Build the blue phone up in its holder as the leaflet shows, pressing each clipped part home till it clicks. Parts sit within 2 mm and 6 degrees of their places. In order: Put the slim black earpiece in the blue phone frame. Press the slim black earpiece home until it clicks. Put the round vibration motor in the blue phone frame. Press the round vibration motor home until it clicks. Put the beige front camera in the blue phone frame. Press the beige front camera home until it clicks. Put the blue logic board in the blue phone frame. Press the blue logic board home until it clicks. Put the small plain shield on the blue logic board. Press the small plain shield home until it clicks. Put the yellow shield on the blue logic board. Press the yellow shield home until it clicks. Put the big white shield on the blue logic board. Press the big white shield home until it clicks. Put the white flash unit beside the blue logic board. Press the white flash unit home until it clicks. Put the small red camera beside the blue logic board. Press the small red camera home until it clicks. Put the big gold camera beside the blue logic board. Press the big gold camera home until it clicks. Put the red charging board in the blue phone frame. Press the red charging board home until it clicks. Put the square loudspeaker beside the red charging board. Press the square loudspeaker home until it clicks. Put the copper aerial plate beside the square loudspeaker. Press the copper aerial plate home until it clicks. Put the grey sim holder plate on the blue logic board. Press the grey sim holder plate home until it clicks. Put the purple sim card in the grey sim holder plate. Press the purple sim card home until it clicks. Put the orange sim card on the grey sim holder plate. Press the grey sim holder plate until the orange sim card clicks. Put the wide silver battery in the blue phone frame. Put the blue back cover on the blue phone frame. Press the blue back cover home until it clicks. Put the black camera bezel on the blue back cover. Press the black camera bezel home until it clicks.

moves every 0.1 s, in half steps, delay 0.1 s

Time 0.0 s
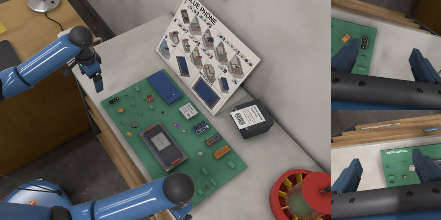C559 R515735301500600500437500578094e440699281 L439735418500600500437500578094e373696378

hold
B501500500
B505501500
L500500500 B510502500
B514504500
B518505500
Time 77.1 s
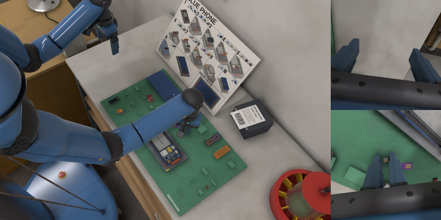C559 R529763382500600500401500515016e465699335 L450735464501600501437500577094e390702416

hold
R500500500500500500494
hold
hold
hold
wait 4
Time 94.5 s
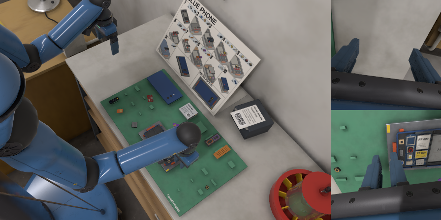C559 R526756345500600500433500574019e452706318 L450735464501600501437500577094e390702416

R576510440500478500500
R571510443498478500500
R559510452499484498500
R541508467500488498500
R521504482
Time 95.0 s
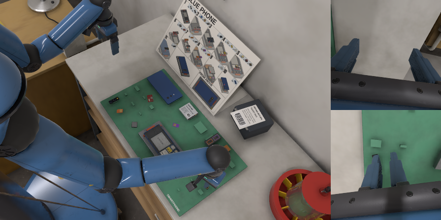C559 R546759329500600500420500560019e467701317 L450735464501600501437500577094e390702416

hold
hold
hold
hold
hold
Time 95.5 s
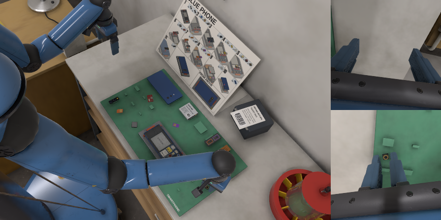C559 R548759327500600500418500558019e469700316 L450735464501600501437500577094e390702416

R500502502
hold
R500500500
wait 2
R500508500
R500518500
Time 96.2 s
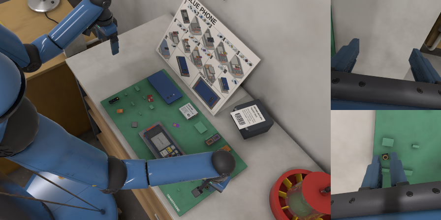C559 R548760327500600500418500558019e469700316 L450735464501600501437500577094e390702416

R500516500
R500510500
hold
hold
hold
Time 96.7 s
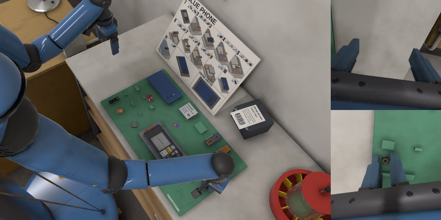C559 R548763327500600500418500558019e469700316 L450735464501600501437500577094e390702416

hold
R500500498500500500494
hold
R500500500
R500500500500500500504
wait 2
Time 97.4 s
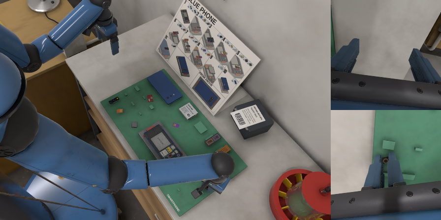C559 R548763327500600500418500558013e470700316 L450735464501600501437500577094e390702416

hold
hold
R498498500500500500496
hold
hold
R500500500
R500500500500500500497
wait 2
R500492500
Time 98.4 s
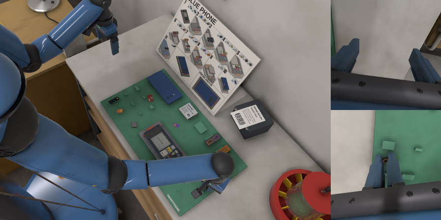C559 R548763327500600500418500558011e469700316 L450735464501600501437500577094e390702416

R497484503
R481482512500504500500
R461486524500510500500
R441484539500516500500
R424482550500520500500
